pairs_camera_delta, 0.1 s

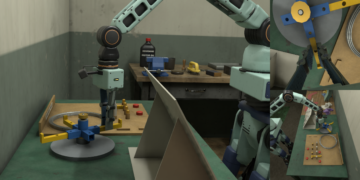R -92 108 1053, -4 98 21, -60 -19 78, 13. Base. Camera 1249, 4 -98 -21

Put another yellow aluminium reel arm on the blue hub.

position x=-4 y=-1 z=-3 rotation rx=+0.0 ry=-0.1 rz=+0.0 grip=-6 | base forward=+0 left=+0 turn_left=+0.0
